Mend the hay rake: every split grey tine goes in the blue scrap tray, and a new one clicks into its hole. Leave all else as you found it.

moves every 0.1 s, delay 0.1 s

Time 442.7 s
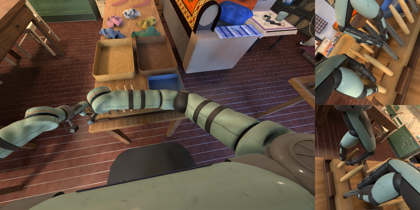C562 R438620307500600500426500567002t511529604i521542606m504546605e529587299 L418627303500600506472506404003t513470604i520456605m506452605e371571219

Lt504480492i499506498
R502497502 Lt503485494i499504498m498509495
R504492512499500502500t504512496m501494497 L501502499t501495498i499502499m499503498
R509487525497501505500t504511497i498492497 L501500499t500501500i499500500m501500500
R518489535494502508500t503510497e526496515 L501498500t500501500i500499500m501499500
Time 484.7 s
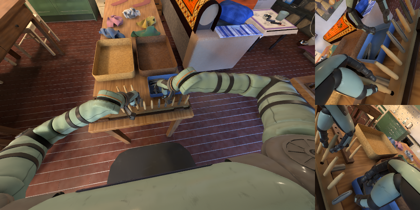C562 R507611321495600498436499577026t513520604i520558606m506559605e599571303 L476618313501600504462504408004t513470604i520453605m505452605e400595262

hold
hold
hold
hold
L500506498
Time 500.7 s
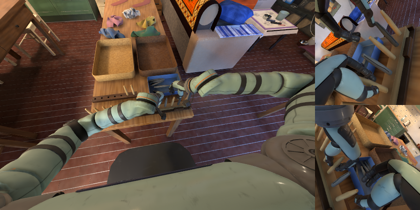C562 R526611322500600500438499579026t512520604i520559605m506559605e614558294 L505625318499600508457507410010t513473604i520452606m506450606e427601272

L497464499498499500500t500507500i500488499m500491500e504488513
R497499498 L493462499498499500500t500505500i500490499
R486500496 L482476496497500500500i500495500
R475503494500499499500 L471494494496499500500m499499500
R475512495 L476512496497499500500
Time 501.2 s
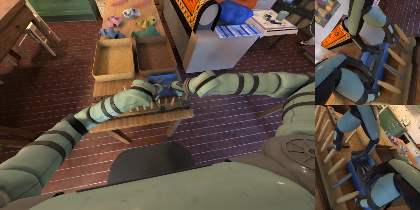C562 R522612321500600500438500578026t512520604i520559605m506559605e608562298 L500611317500600504458503409025t513479604i520441605m506441605e422598275

R482522497500499500500 L489525498498500500500
R492526498 L498528499
R498526498 L500524498499500500500
R500519498 L500517498
R500512499 L500511499
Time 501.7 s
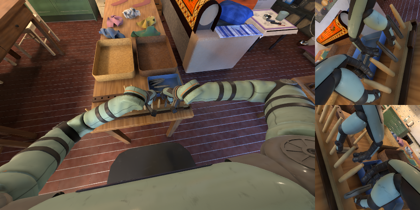C562 R516624320500600500437500578026t512520604i520559605m506559605e604573298 L496624316500600500458500409026t513480604i520441605m505441605e419602268

L500505499
hold
R500499499
hold
hold
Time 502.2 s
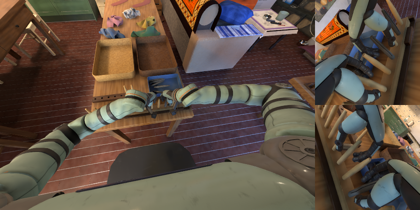C562 R516627320500600500437500578026t512520604i520559605m506559605e605574297 L496626316500600500458500409026t513480604i520441605m505441605e419602268

R499498499
Rt500505500i500496500m500495500 Lt500496500i500504500m500505500
hold
Rt500505500i500496500m500495500 Li500504500m500505500
Rt500504500i500496500m500495500 Lt500497500i500504500m500505500
Rt500504500i500496500m500495500 Li500504500m500505500
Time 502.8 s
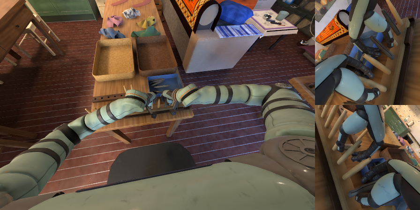C562 R516627320500600500437500578016t513525604i520555605m506553605e604574297 L496626316500600500458500409017t513476604i520445605m505447605e419602268

Rt500504500i500496500m500495500 Lt499497500i500504500m500505499
Rt500504500i500496500m500495500 Lt499497500i500504500m500505499
Rt500505500i500496500m500495500 Lt500497500i500504500m500501500
Rt500499500i500496500m500500499 Lt500497500i500504500
Rm500501499 Lt500496500i500505500m500499500
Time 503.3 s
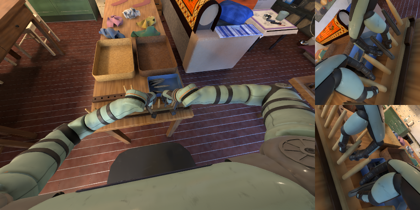C562 R516627320500600500437500578007t513528605i520549605m506548606e604574297 L496626316500600500458500409009t513472604i520451605m505451605e419602268

R500500499t501510497i499497499m499495498 L499500499t501500500i500501500m500501499
R499502499t502518494i498494497m499491497 L499503500t501493498i499503499m500506498
R499501499500499500500 L499504500500499500500t501487495i498506497m500508496
R499497500t502516494i499493497 Lm500507497
R499495500t502518493m500491496 Lt501485495i498507497
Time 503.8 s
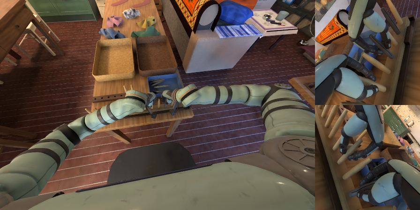C562 R516627320500600500436500577004t512530604i520548605m505546605e604574298 L496627317500600500459500409005t513470604i520453605m505452605e419603268

R499493500t502516494m500492496 Lt501484494i498508497m499508497
R499491499t502518493m499491495 Lt502482492i498509496m499509496
R499490498t502519492i497492496m499490494
R499490498t503520492i497491496m499489494 Lt502482493m500508496
R499489499t504519492
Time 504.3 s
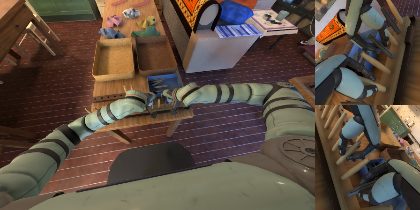C562 R516625320500600500436500577003t511531604i520548605m505546605e605573298 L496627317500600500459500409004t513470603i519453605m505453604e419602267

R499488499
R499488499t503516494i498491497m499491496
R500491499t501513495i498492497m499493496
R500496499
Ri498490496m500497498
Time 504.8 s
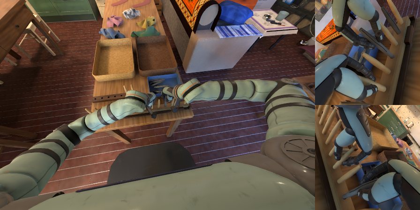C562 R516620320500600500436500577002t513532604i520550605m505542603e605570299 L496627317500600500459500409004t513470604i519453605m505453605e419603268

Rm500499499
hold
hold
hold
R500499500
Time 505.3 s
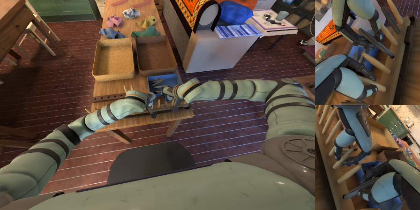C562 R516620320500600500436500577001t513532604i520550605m505542603e605570299 L496627317500600500459500409004t513470604i519453605m505453605e419603268

hold
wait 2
R499492507498501503500t500510497i498491497m500499500 L500499500t501491497i499504499m500504499
R498487515495503507500t500509497m501500501 L500498500t500501500i500501500m500501500
R498490522494504511500 L500496500i500499500m500499500
R499495526493504514500t500508497 L499493499t500501500i500498500m500498500
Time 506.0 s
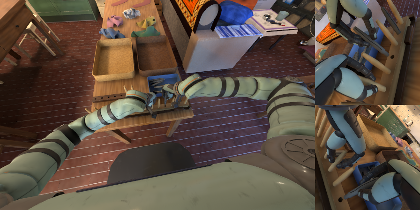C562 R515618324495600496438500578002t512532604i520550605m505543604e606568299 L496627317500600500459500409006t513471604i520452605m505453605e420602268

R500498526492505515500t500509497i498490496 L499483499t500501500i500498500m500497500
R499501525492505516500t500510496i498489496m500499499 L499471499t500502500i500497500m500497500
R499504524492505516500t501511496 L497464501500499500500t500508500i500492500m500491500
R500505523492505515500 L492463504t500507500
R500506523492505515500 L479477511500499500500
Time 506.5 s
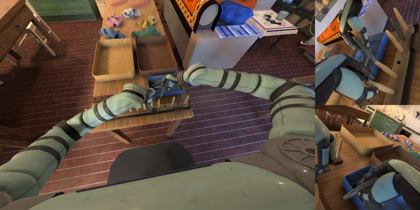C562 R514618339464591481447496584001t512532604i521550605m505543604e608569297 L495614317500600500460500409018t512477604i520446605m505446605e420598273

R500507523492505515500 L466493519500498500500m500497500
R500506523493505515500 L460501523i500499500
R500506523493505515500 L459503524500499500500
R499506523492505515500 L460504524500498500500
R499507522492506515500 L461503524
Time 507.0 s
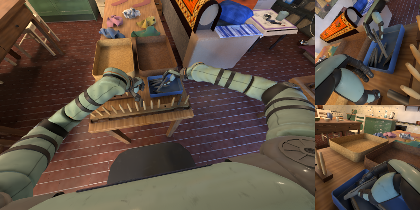C562 R513621351440576473455496589001t512532604i521550605m505543603e606573297 L478612327500600500462500408025t512480604i520442605m505441605e409594270

R499507521492506515500 L462503524501498501500
R499507521493505514500 L464502522
R499506518494504513500 L471502516
R499504513495504511500 L480503510500499500500
R499502506497502506500 L490502505
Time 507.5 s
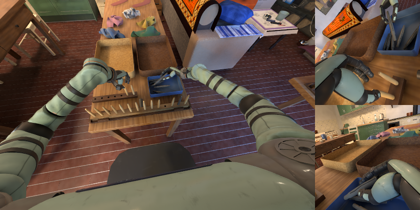C562 R512625364419550469464499593001t512532604i521550605m505543603e593590294 L458614340500600500464500407026t512480604i520442605m505441605e400590266

R500499501t501506498i497491496m500502501
R500498499
Ri498491497
hold
hold
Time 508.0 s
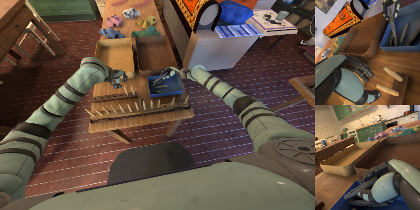C562 R512626365417547469465500594002t512532604i520550605m505543604e592591295 L456615341499600500465500406026t512480604i520442605m505441605e400590266

hold
L501498499
hold
hold
L500499499
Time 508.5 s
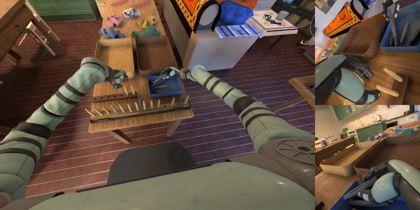C562 R512626365417547469465500594002t512532604i521550605m505543604e592591295 L456615341499600500465500406026t512480604i520442605m505441605e400590267

hold
R500501500500498500500 L500505499
R501506502500493500500 L499516499
R501512503500491500500 L499525499500500499500
R500517503500491499500t501508498i497490496 L499528499
R500518501500494499500t501510497i497489496m500501501 L499525499
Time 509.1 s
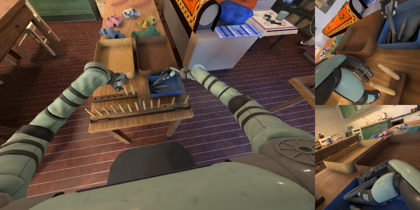C562 R513630366421547461456500590002t512532604i521550605m505543604e583592298 L456623341500600499465500406026t512480604i520442605m505441605e401595263

R500514499t501511496i497488495 L500517499501500500500
R500508498i498489496m500500501 L500509499
R500502499t501508497i498490496m501501501
Rt501506498i498492497
Ri497491496m500501500
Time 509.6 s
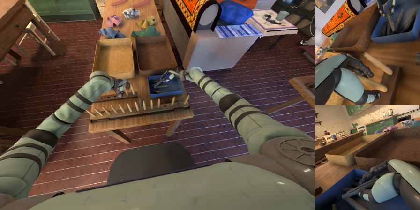C562 R513636366422547458453500588002t512532604i521550605m505543605e579593299 L456631341500600500465500406026t512480604i520442605m505441605e402597262

hold
Rt501507498m500502501
hold
R501497498
hold
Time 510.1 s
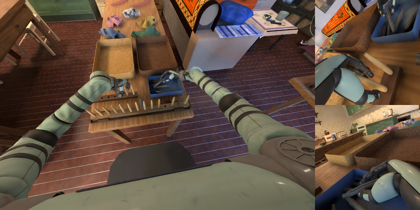C562 R513636366422547458453500588002t512531604i520550605m505543604e580593299 L456630341500600500465500406026t512480604i520442605m505441605e402597262

R500498498
hold
hold
hold
hold
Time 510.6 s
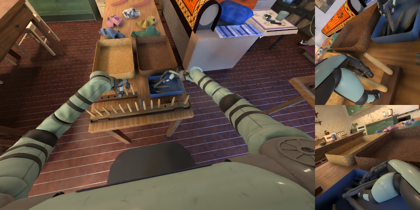C562 R513636366422547458453500588002t512531604i520550605m505543604e580593299 L456630341500600500465500406026t512480604i520442605m505441605e402597262

Rt501505499i499493498 Lt500498500i500503500m500502500
Rt500502499i500498499m500501500 Lt500496500i500505500m500504500
Rt500499500i500501500 Li500505500m500504500
Rm500502500 Lt500496500i500505500m500504500
Rt500498500i499501500m500503500 Li500505500m500504500
Rt500497500i499502500m500503500 Lt500497500i500505500m500504500
Rt500494500i500506500m500508501 Lt500497500i500505500m500504500
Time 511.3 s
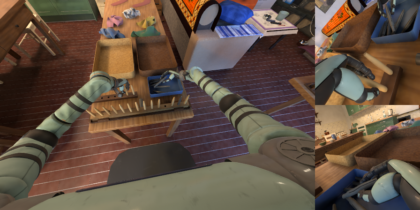C562 R513636366422547458453500588007t512529604i520552605m505545604e580593299 L456630341500600500465500406014t513475604i520450605m505447605e402597262

Rt501492500i500508500m500512501 Lt500497500i500505500m500504500
Rt501493500i500505500 Lt500496500i500506500m500505500
Ri500501500m500506500 Lt500501500i500501499m500505500
Lm500505500
Lt501494498i499505498m500501499
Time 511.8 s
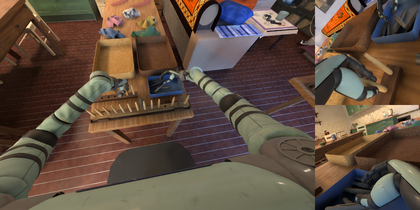C562 R513636366422547458453500588024t513521604i520559605m505558605e580593299 L456630341500600500465500406008t512474605i520454606m505453606e402597262

Lt501486496i499507498m500502498
hold
R500496499501499500500 L500496499m500503498
R500486498503499496500 L501485498t502490497i498507498m500504498
R501475496505499491500 L502473495m500505497
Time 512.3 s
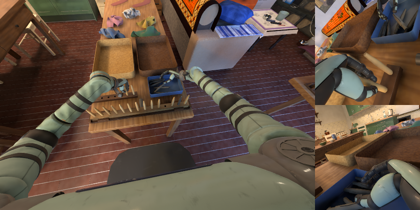C562 R513635366423548458452500588025t513520604i520558605m505558605e582592299 L456629341500600500465500406004t512471604i521455605m505453605e402596262

R504471489508498488500m500501500 L509470483500501500500t503489497
R507473482509498487500 L518474472500502500500t503488496i497507497m499506497
R510477477509498486500 L531484475501502500500t503487496
R512480474509497486500 L542492484501502500500t503486495i497508497m499507497
R512483473508497486500 L548496492500502499500
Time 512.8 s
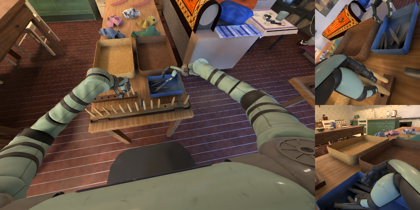C562 R517623359439572466449498586025t513520604i520558605m505559605e602579297 L467618332500600502462502407004t512471604i520456606m505453605e405596265

R512483474508497486500 L550498496500503499500
R512482473509497486500 L551499497
R512482472509497486500 L551498497501502500500
R512483472509498485500 L550498496501502499500
R511485472508498485500 L549499496501502499500
